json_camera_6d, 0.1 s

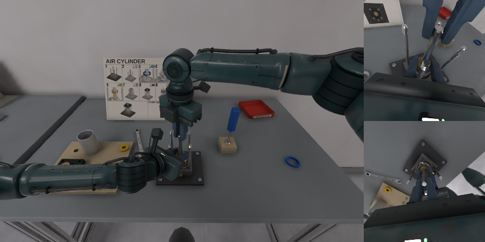R -5 41 479, 0 79 62, 77 40 -50, 13. L -6 110 532, 50 -4 86, 82 36 -45, 30. Base. Head 0 38. Camera 496, 0 -79 -62
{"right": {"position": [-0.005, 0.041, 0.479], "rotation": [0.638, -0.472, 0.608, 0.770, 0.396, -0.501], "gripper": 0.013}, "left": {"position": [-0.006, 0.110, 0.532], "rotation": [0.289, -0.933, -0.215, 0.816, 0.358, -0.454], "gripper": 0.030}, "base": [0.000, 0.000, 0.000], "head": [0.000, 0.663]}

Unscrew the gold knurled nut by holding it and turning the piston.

{"right": {"position": [-0.005, 0.041, 0.479], "rotation": [0.947, -0.196, 0.254, 0.321, 0.586, -0.744], "gripper": 0.000}, "left": {"position": [-0.006, 0.110, 0.532], "rotation": [0.288, -0.933, -0.214, 0.816, 0.356, -0.455], "gripper": 0.000}, "base": [0.000, 0.000, 0.000], "head": [0.002, 0.661]}
